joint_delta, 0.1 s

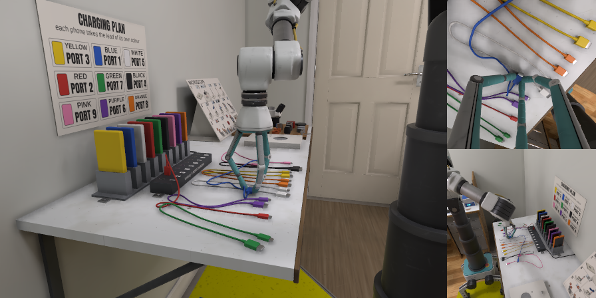R joints 66 36 -125 117 44 -61 -81, 352 -98 13, 0 0 -100, -100 -1 0, 7, tips 0 -20 198, 3 4 199, -4 3 199. Torso joints 519. Base. Camera 214 562 286, 30 -92 -25, -95 -30 -2

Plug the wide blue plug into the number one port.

R511506503518508490501511t500520493i476484487m524485487 B500500500
